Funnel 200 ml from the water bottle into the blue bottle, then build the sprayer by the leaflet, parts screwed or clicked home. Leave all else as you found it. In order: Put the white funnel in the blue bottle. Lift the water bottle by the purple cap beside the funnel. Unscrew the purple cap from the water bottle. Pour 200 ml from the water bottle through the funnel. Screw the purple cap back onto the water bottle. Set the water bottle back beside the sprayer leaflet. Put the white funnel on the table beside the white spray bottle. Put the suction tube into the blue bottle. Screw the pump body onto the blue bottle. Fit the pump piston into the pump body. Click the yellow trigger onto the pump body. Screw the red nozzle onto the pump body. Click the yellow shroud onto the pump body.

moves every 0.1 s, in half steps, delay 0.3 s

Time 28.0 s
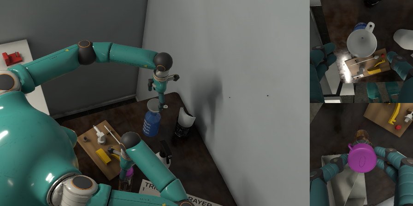C554 R516853418500600500532500595042t500471645i512529647m488530646e560794357 L542834494501600500530500404092t500555646i512446647m488446647e469785506

hold
R500452500e503464505
R500404502e504434509 L500500500500498500500
R501388504500502500500 L498498500500496500500
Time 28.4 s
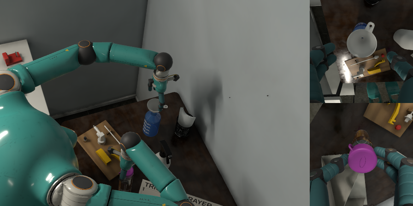C554 R516853418500600500532500595041t500471645i512529646m488530646e560794357 L542834494501600500530500404092t500555646i512446647m488446647e469785506

R501394506500508500500 L496498499496494501500
R506406517501520504500 L491494496490484502500
R511420530504532507500 L484488493482472504500i500499500m500499500
R518438549506550509500 L473484490473456506500
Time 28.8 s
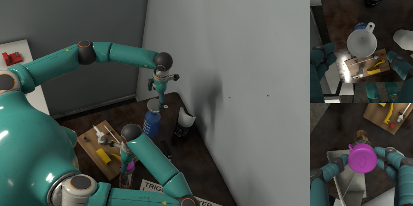C554 R516834418500600500534500594041t500471645i512529646m488530646e560780358 L542833494501600500532500405092t500555646i512446647m488446647e469785506

R523456564509568512500 L464482486463442509500t500501500
R524476577508576515500 L461486484456436514500
R521490579506578517500 L459490483454436521500
R517502580504578518500 L461496482451438526500
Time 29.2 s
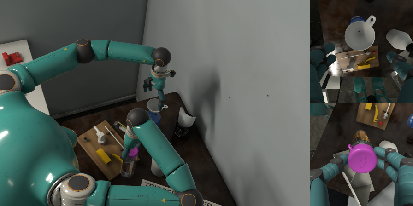C554 R519818427495600505561499579041t500471645i512529646m488530646e560774362 L538830492499599483556487418093t500555646i512446647m488446647e464787511

R513508581502576516500 L461500484450440530500i500499500m500499500
R507506576500576516500 L464502486451442536500
R502500571498578517500e494496545 L468498485452446542500
R499494566495580515500e490488547 L470496486451448546500
